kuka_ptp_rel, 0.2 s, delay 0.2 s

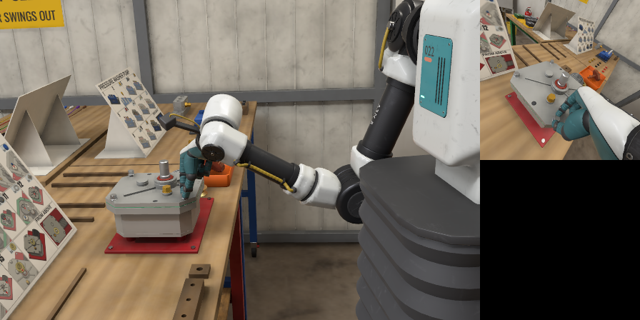R joints 12 6 110 -27 -98 72, 453 -350 1018, 25 6 -97, 22 -97 0, 1, tips 16 36 124, 16 58 125, 7 45 63, -10 43 56, -22 41 51. Torso joints 462. Base. Camera 420 696 1442, -8 -94 -32, -99 10 -4

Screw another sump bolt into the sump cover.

PTP_REL {A1 0.32, A2 -0.12, A3 -0.32, A4 -0.27, A5 -0.87, A6 1.36}
GRIP(0.0)
